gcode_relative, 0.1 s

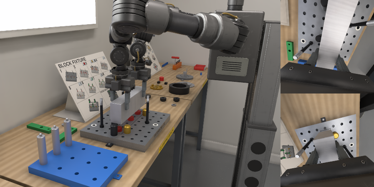R 441 122 137, 0 -1 -100, -99 12 0, 50. L 463 300 137, 0 0 -100, -99 12 0, 50. Base. Camera 131 1215 514, 25 -92 -32, -96 -27 3

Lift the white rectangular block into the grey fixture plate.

T1 G91 G1 X0.3 Y-0.2 Z-5.6 A0.0 B0.0 C0.0 S37.0
T2 G91 G1 X-0.4 Y0.0 Z-5.3 A0.0 B0.0 C0.0 S36.8
